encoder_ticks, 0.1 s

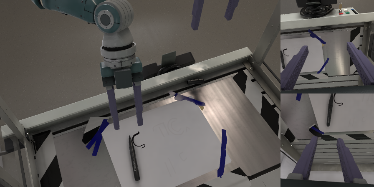R joints 70 28 -75 71 -133 72 -123, 526 -186 146, 49 -10 -87, 19 98 0, 40. L joints 77 13 -57 75 69 -115 54, 394 80 241, 0 0 -100, 0 100 0, 80. Torso joints 586. Camera 816 -272 693, -53 21 -82, 37 93 0
2849,2369,1191,2861,540,2863,644,40,2929,2195,1399,2907,2831,740,2665,80,586

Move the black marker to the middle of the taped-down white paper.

2846,2368,1193,2860,537,2862,643,40,2926,2194,1400,2908,2828,741,2664,80,560
